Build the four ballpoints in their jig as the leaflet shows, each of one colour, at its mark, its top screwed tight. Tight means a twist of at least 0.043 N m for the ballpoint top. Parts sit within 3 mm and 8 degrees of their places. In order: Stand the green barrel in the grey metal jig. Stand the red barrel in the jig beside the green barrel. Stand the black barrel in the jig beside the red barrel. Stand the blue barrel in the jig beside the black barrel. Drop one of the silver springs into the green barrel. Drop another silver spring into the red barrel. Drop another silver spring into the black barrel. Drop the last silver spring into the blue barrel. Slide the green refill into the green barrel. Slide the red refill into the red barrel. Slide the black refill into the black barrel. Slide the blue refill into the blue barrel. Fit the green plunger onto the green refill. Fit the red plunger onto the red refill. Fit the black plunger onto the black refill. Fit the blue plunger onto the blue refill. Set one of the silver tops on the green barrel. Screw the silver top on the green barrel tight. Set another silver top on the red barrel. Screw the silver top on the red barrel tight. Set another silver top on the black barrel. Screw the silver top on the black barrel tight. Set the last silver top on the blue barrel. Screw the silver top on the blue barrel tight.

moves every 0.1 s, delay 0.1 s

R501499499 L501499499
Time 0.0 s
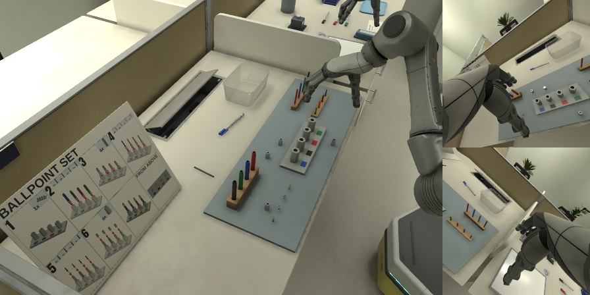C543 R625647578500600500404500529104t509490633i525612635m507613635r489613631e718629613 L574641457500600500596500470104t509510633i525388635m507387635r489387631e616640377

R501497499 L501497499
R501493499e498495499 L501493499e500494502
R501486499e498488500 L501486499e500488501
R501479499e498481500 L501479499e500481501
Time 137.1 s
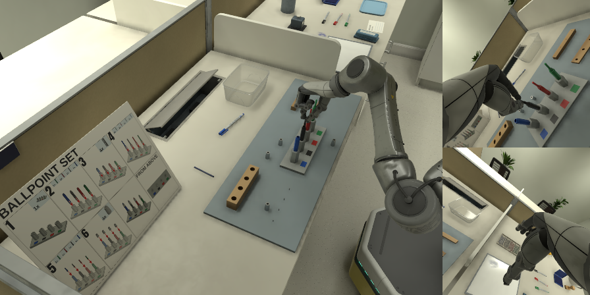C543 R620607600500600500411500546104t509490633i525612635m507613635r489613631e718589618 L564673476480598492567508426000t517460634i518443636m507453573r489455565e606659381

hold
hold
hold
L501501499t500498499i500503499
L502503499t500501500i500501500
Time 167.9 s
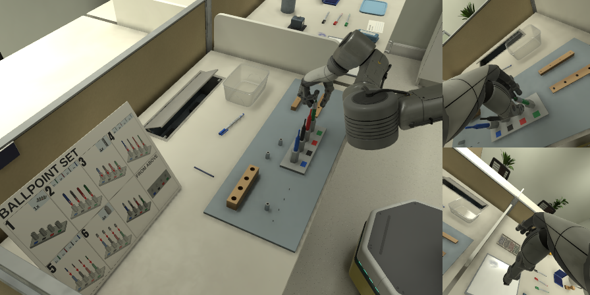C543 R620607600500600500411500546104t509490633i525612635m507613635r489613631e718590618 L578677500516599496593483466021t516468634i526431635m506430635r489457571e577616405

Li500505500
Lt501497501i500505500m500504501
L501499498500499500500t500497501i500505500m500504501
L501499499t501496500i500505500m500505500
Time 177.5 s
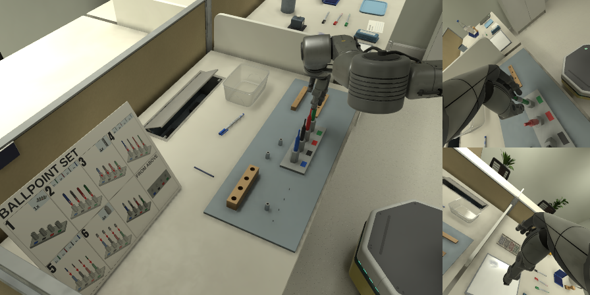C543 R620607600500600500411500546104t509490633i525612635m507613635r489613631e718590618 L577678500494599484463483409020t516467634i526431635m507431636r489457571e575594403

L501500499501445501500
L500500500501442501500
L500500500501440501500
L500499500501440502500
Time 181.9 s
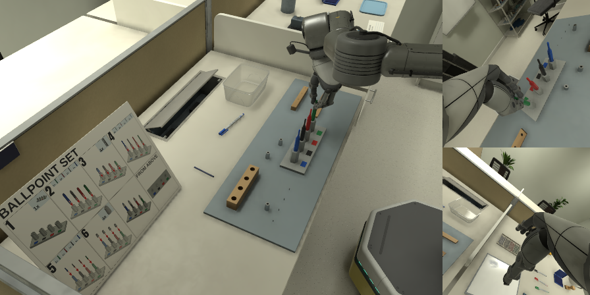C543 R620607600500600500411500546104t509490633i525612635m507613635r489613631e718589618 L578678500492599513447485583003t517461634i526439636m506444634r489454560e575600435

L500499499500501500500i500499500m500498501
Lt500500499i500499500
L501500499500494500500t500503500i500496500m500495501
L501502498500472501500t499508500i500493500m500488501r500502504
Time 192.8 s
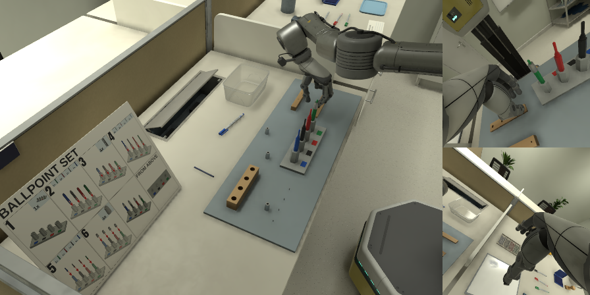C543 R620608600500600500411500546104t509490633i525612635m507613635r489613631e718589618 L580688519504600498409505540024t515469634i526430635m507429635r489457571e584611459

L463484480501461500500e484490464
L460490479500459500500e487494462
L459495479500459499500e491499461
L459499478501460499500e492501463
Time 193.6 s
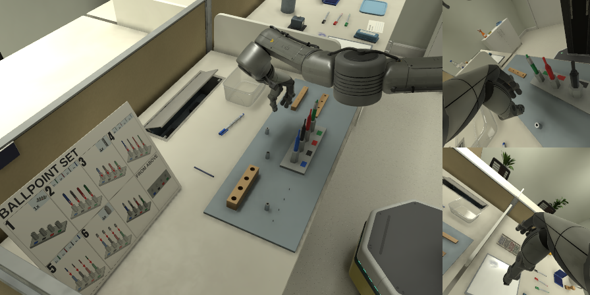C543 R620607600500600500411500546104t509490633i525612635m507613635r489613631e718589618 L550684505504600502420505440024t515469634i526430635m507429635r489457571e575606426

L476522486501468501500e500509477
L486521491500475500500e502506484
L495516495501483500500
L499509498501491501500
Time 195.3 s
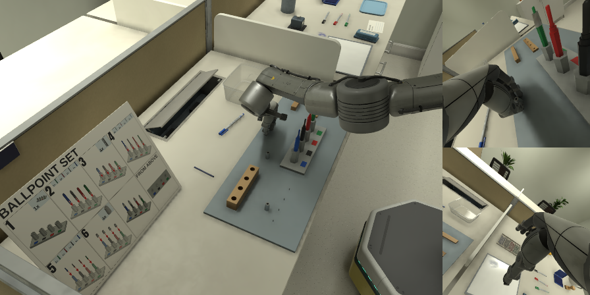C543 R620607600500600500411500546104t509490633i525612635m507613635r489613631e718589618 L541704498502600505461505408013t516464634i526435636m507434635r489457571e576615414

L501499499500499500500t501496500i500506500m500505500
Lt501496500i500506500m500505500
Lt500499499i499501499m500501499
Lt500495498i499501499m500502498r500500499
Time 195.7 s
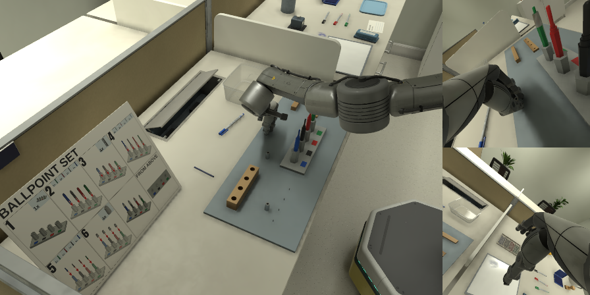C543 R620607600500600500411500546104t509490633i525612635m507613635r489613631e718589618 L541704498502600505462505408005t516462635i526442636m507440636r489457571e576614414

Lt501491497i499502499m500504498r500500497e501508502
L501499500t501491498i499503499e503515499
Lt500492498i499504498r500500497e505521497
L501499499t500493498m500505497r500500497e506523497
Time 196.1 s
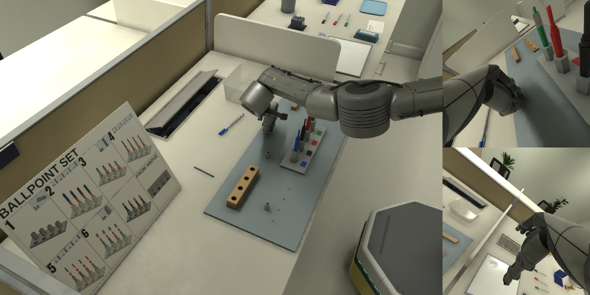C543 R620607600500600500411500546104t509490633i525612635m507613635r489613631e718589618 L541704499502600505462505408004t517460634i526441636m507439636r489457568e576617413

L501495498t500494498i499503499m500505498r500500497e505516496
L501489498500498500500t500495499m500504499r500499497e502506495
L502479498500487501500t500495499e499491481
L504472497500475501500t500495498r500499498e497476470
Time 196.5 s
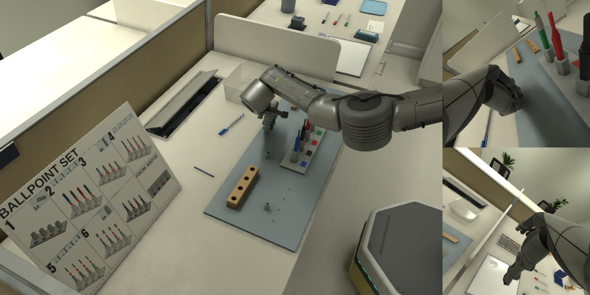C543 R620607600500600500411500546104t509490633i525612635m507613635r489613631e718589618 L541701498502600504464505407004t517461634i525441635m507440636r489456564e578622410

L508469496500470501500t500494498i500502499m499504498r500499499e498468467
L511471494500470500500t500493497e499466472
L513473494501470500500t500492497i500503499m500504497r500499499e501470475
L516475494501470499500t500492498e505489475
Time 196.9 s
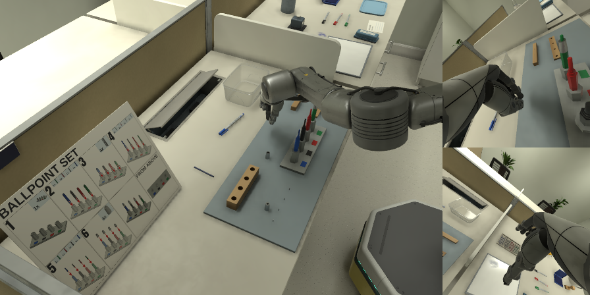C543 R620607600500600500411500546104t509490633i525612635m507613635r489613631e718589618 L543689497499600503505503400003t517460634i526442635m506440636r489455563e577610397

L520475494501469499500t500493498i499503499r500499498
L521476491501467500500t500493498m500505498
L524474489501462501500t500493498
L528473487500458501500t500493498m499505498
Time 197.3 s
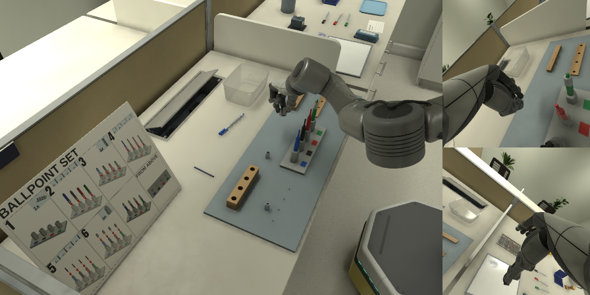C543 R620607600500600500411500546104t509490633i525612635m507613635r489613631e718589618 L550680494499600504542504410003t517460634i526442635m507440635r489454561e581610385

L531474487500455501500t500493498
L532477486500456500500t500493498e497514517
L531482486499460500500t500493498e494511524
L528487487498466500500t500493498e493510528
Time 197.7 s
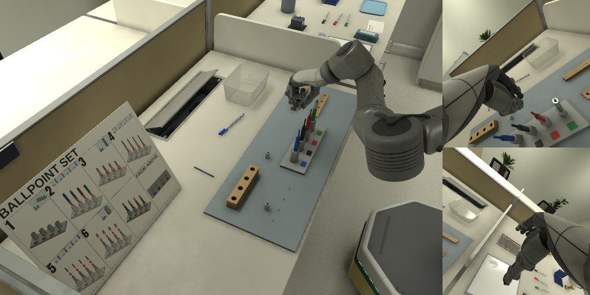C543 R620607600500600500411500546104t509490633i525612635m507613635r489613631e718589618 L563669488496600504590506456003t517460634i526442635m506440635r489454561e583617385

L521494491498474500500t500493498
L514500493498482500500t499493498
L508502496498490499500t499493498
Lt499493498
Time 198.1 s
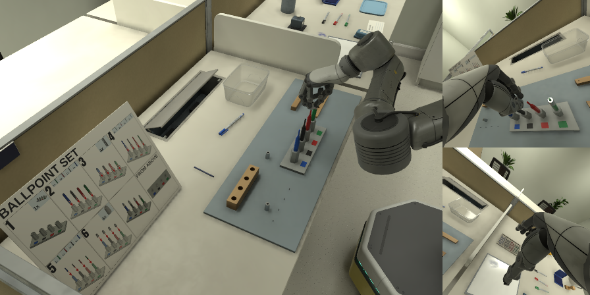C543 R620607600500600500411500546104t509490633i525612635m507613635r489613631e718589618 L571667485494600502599506488003t517460634i526442635m506440635r489454561e581622393

Lt499493498
Lt499493498
Lt499493498
Lt499493498
Lt499493498
L501500499t499493498
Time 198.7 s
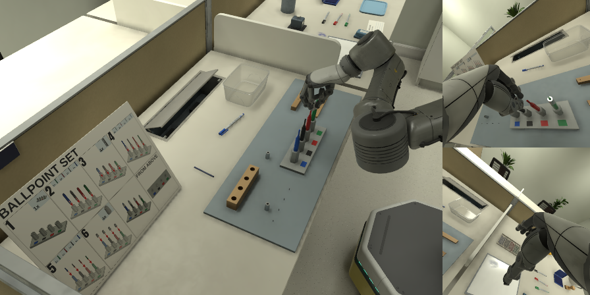C543 R620607600500600500411500546104t509490633i525612635m507613635r489613631e718589618 L571667485495600500599505489003t517460634i526442635m506440635r489454561e581623395

Lt499493498
Lt499493498
L500500499t499493498
Lt499493498i499502500
Lt498493498e503510501
Lt498493498e509527502
L501499499t498493498i500503499e513538504
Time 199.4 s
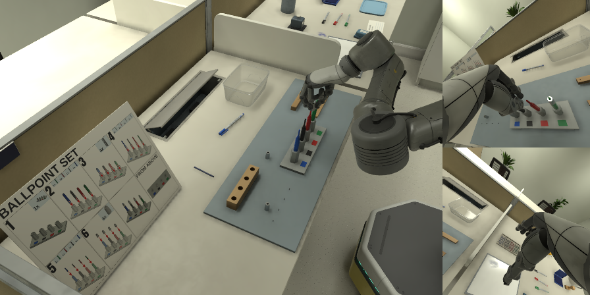C543 R620607600500600500411500546104t509490633i525612635m507613635r489613631e718589618 L571667485495600500599505489003t517460634i525441636m506440635r489454561e581624395

Lt498493498e516541506
Lt498493498e516538507
Lt498493498
Lt498493498
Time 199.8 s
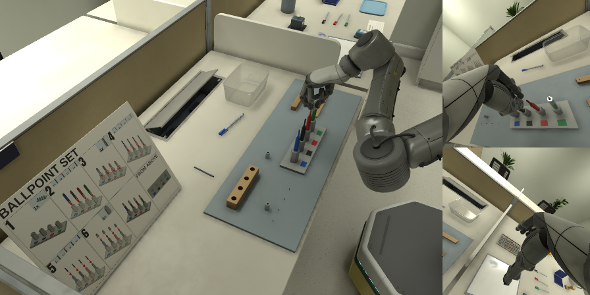C543 R620607600500600500411500546104t509490633i525612635m507613635r489613631e718589618 L571667485496600501599504489003t517460634i526442636m506440635r489454561e587639396

Lt498493498
Lt498493498
Lt498493497
L501500500t498493497
L501502506t498493498
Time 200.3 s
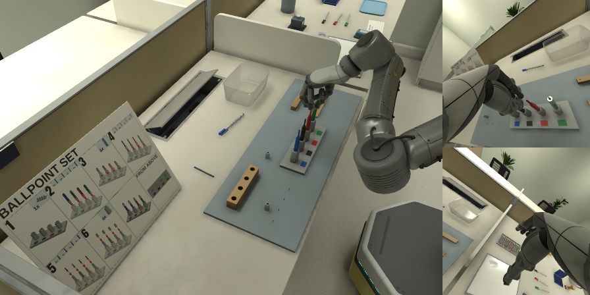C543 R620607600500600500411500546104t509490633i525612635m507613635r489613631e718589618 L571667485495600500599505489003t517460634i526442636m506440635r489454561e588641397

L502505511t498493498
L502508508t497493498
L501512503t497493498
L500513499t497493498
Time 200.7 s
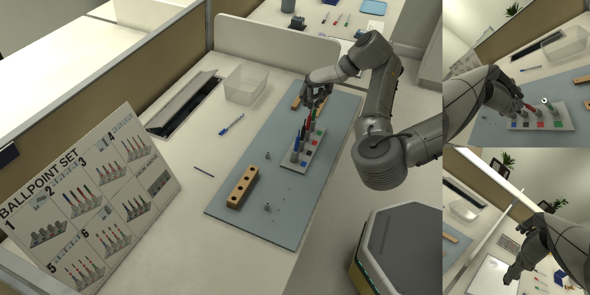C543 R620607600500600500411500546104t509490633i525612635m507613635r489613631e718589618 L571669488495600500599505489003t517460634i526442636m506440635r489454561e588643400

L501513498t497493498
L500510498t497493498
L500509499t497493498
L500506499t497493498
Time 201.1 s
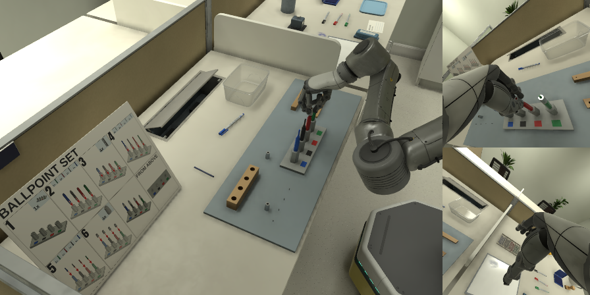C543 R620607600500600500411500546104t509490633i525612635m507613635r489613631e718589618 L571674488495600500599505489003t517460634i526442636m506440635r489454561e590645399

L500505499t497493497
Lt497493497
Lt497493498
Lt497493498
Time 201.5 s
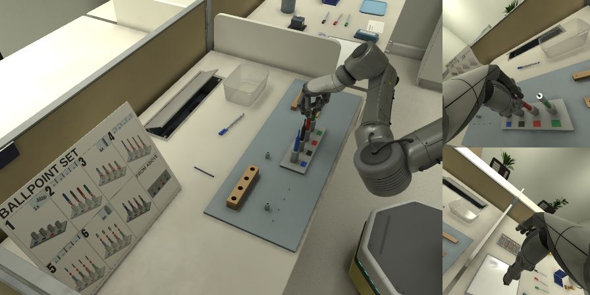C543 R620607600500600500411500546104t509490633i525612635m507613635r489613631e718589618 L571677488495600500599505489003t517460634i526442636m506440635r489454561e590646399

Lt497493498
L501500499500505500500t497492497
L501500498500527500500t497491497
L500500497500549500500t497491497i499503499m500505498
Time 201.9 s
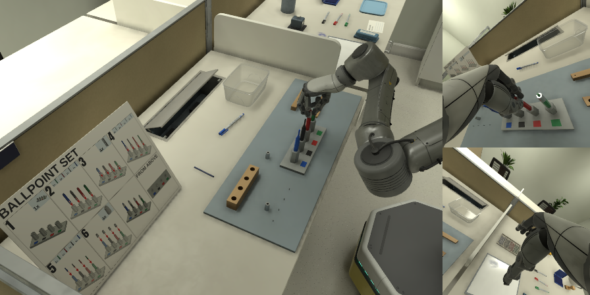C543 R620608600500600500411500546104t509490633i525612635m507613635r489613631e718589618 L571677489495600500598505483003t517460634i526442636m506440635r489454561e590646398

L500500496501560500500t497491498e499455441
L501500496501562499500t497492497
L501500497501560499500t497492497
L500500498502558498500t496492497
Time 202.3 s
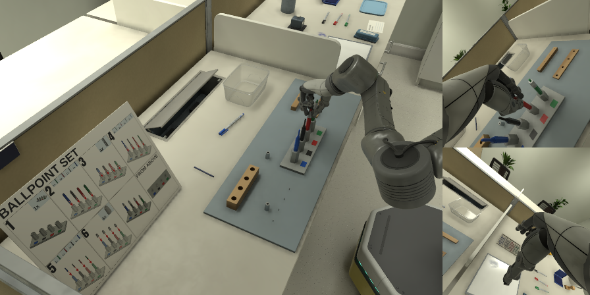C543 R620607600500600500411500546104t509490633i525612635m507613635r489613631e718589618 L571677488496600502563504422002t517460634i526442636m506440635r489454561e589629378

L498500498502552498500t496492498
L498500497502546499500t496492498
L498500498500543499500t496492497
L499500499498547500500t496492497
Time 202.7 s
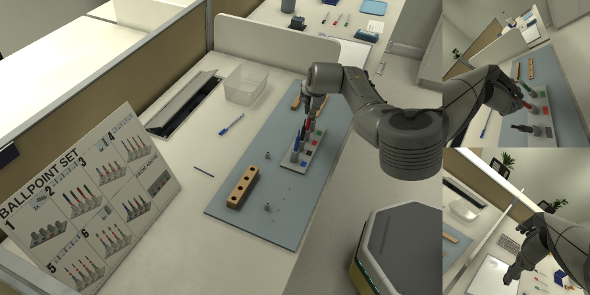C543 R620607600500600500411500546104t509490633i525612635m507613635r489613631e718589618 L571677488499600504486504401003t517460634i526442636m506440635r489454561e584608377

L501500501496553501500t496492497
L502499501495557502500t496492498
L503499501494559504500t496492498
L503499500495560505500t496492497
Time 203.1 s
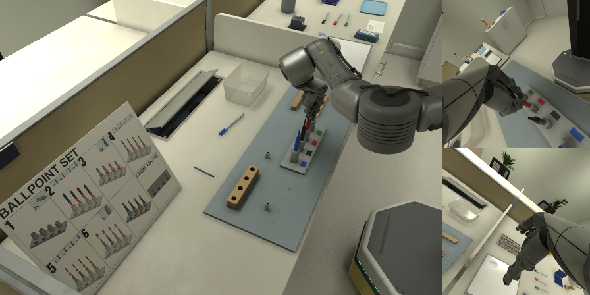C543 R620607600500600500411500546104t509490633i525612635m507613635r489613631e718589618 L570677488497600500423498437003t517460634i526442636m506440635r489454561e578606391

L503500500496560506500t496491497e492501554
L503500499497559507500t496491497
L502499499499559507500t496491497e497496539
L501500498500559505500t496491497
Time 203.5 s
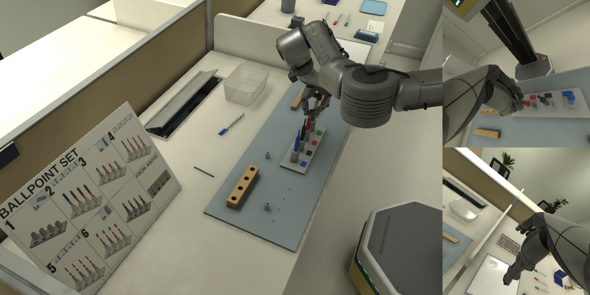C543 R620607600500600500411500546104t509490633i525612635m507613635r489613631e718589618 L571677488488599503402488515003t517461634i526442636m506440635r489454561e575607410

L500500498500559504500t496491497e499496528
L500500498499559502500t496491497e499486525
L499499499499557501500t497492498i499502499m500504499e499482521
L500499499499538501500t499497499i500501499m500502499
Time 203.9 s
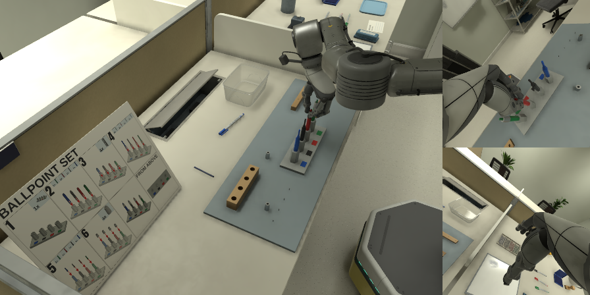C543 R620607600500600500411500546104t509490633i525612635m507613635r489613631e718589618 L571677488491599513437484576004t517461634i526442636m506440635r489454561e574604420

L500500499499514501500t500501500i500499500m500500499
L500500499499483501500m500499500
L501499499500457501500t500501500i500499500
L502499499500443500500t500501500i500499500m500499500e500504487
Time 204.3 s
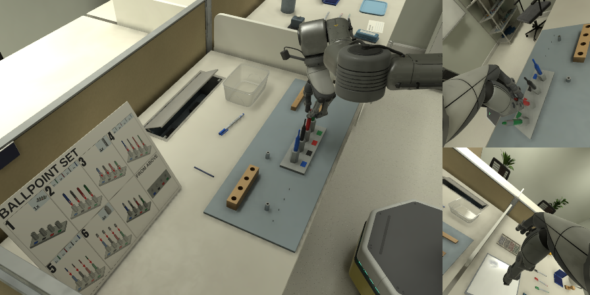C543 R620607600500600500411500546104t509490633i525612635m507613635r489613631e718589618 L571677488492599513449485585006t516462634i526441636m506439635r489454561e574601423

L501500499500440500500t500502500i500497500m500497500
L501500499501440500500t499506500i500492500m500493500r500501503e500501477
L501499499501440500500i500491500m500493500r500501506
L501498500501440500500t500503500r500501506
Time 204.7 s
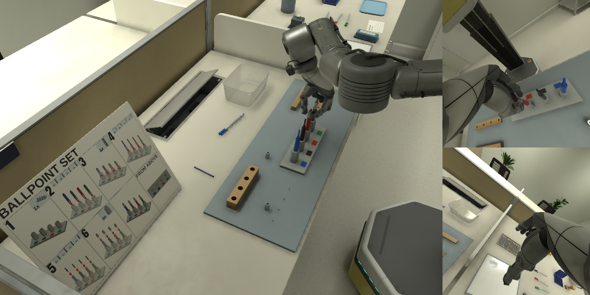C543 R620608600500600500411500546104t509490633i525612635m507613635r489613631e718589618 L571678488484599502403484519016t516467634i526435635m506433635r489454562e574602416

L501499499501440499500m500499500r500501506e504498463
L500499499502440500500r500502505
L500499499502440500500
L501499500502441500500e507492467
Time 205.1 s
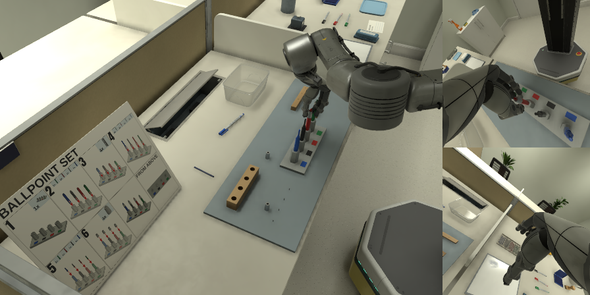C543 R620607600500600500411500546104t509490633i525612635m507613635r489613631e718589618 L571677488487599489422483439021t515468634i526431635m506431635r489457570e575601401

L501499500502442500500
L501499500502444500500e508508475
L501499500502445501500e509525478
L501500499501444501500
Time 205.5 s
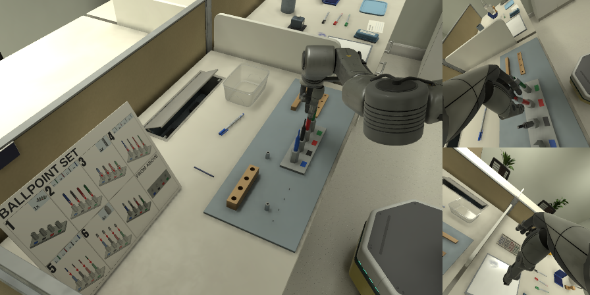C543 R620607600500600500411500546104t509490633i525612635m507613635r489613631e718589618 L571677488499599483491483402021t515468634i526431635m506431635r489457571e578599389

L501500499501442501500
L500500500501440501500
L500499500501440502500
L500499500500440502500
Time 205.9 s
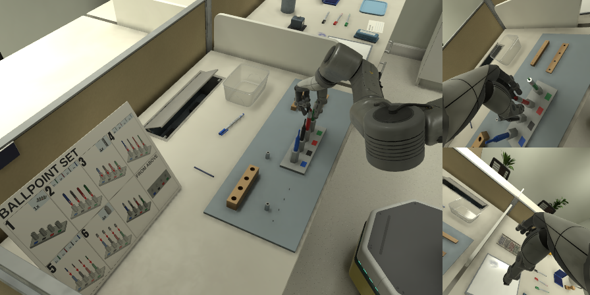C543 R620607600500600500411500546104t509490633i525612635m507613635r489613631e718589618 L571677488512599488566483427021t515468634i526431635m506431635r489457571e581611385

L501500499500440501500i499501500e495522535
L501499499499454501500t501496500i499504500m501503500
L501499499499477501500t501495500i500505500m501505500
L500499500499493501500t501495500i500505500m500505500
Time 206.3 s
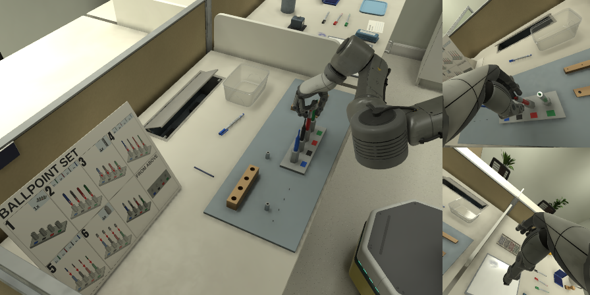C543 R620608600500600500411500546104t509490633i525612635m507613635r489613631e718589618 L571677488516599499598484488017t516466634i525433636m507433635r489457571e580620395

L500499499t501496500i500505500m500505500
Lt501496500i500506500m500505500
Lt501496500i500506500m500505500
Lt500499500i500503500m500501500
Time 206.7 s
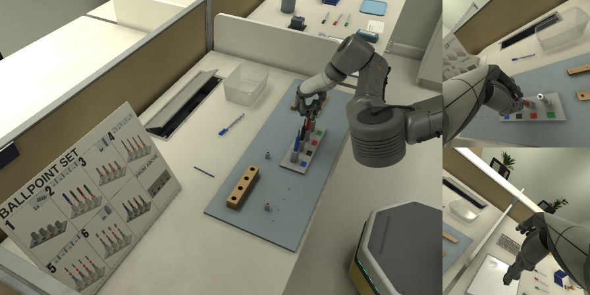C543 R620607600500600500411500546104t509490633i525612635m507613635r489613631e718589618 L571677488516599499598484491007t516462635i526439636m507439636r489457571e580621397

Lt500495498i499502498m500502498
Lt501490497i499503498m499504498r500500497
L501500499500515500500t501489496i499504498m499504498
L501500500500538500500t501489497m500505498r500500497e501482480
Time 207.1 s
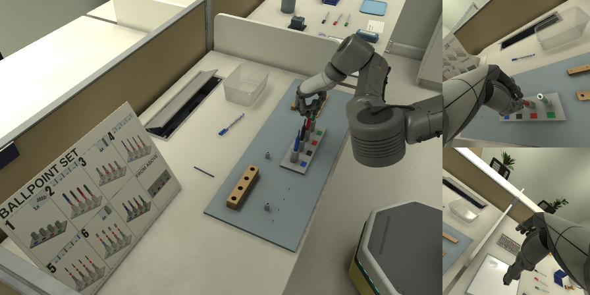C543 R620607600500600500411500546104t509490633i525612635m507613635r489613631e718589618 L571677488516599498598484489005t517461634i526440635m507439635r489457569e580621397

L501499500500554500500t501490497i499505499r500500497
L502499499501559500500t500491497i499505498m500505498r500500497
L502499499501560499500t500491497r500500497
L502500500501561499500t500491497r500499497
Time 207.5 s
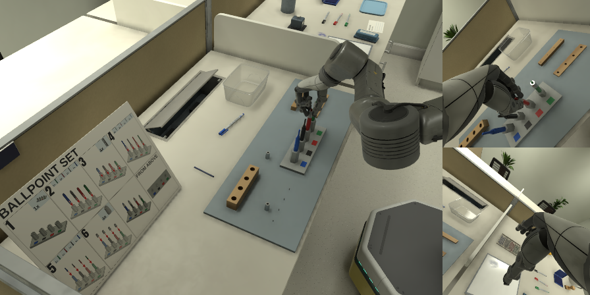C543 R620607600500600500411500546104t509490633i525612635m507613635r489613631e718589618 L571677488511599488573484433005t517460634i526440636m507439635r489457566e580613388

L502499500501559499500t500491497r500499497
L502499499501557499500t500491497
L501499499501555499500t500491497r500499498
L501499499501556499500t500491497
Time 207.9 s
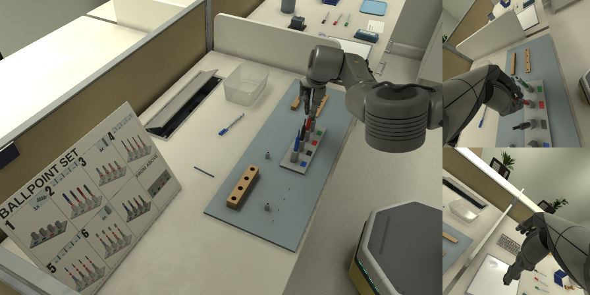C543 R620607600500600500411500546104t509490633i525612635m507613635r489613631e718589618 L571678488497599484489483402004t517460634i526441635m506439635r489456562e579602387

L502499499500557499500t500491497r500499499
L503499499500559499500t500491497r500498499
L503499499499560498500t500491497
L502499498499561499500t500491497i499504499e493506543
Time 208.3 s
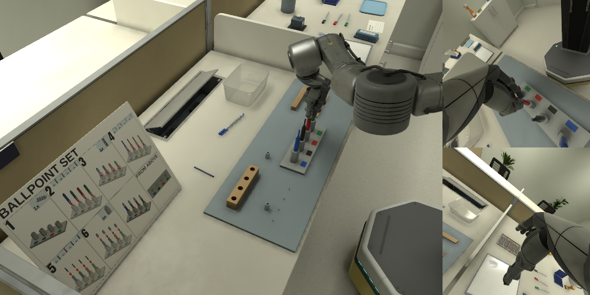C543 R620607600500600500411500546104t509490633i525612635m507613635r489613631e718589618 L571678488486599491422484440004t517460634i526441635m506439635r489454560e576600397

L502499498499561499500t500491497
L502499498499561500500t500491497
L501499498499560500500t500491498e498501538
L500499498499560500500t500491498
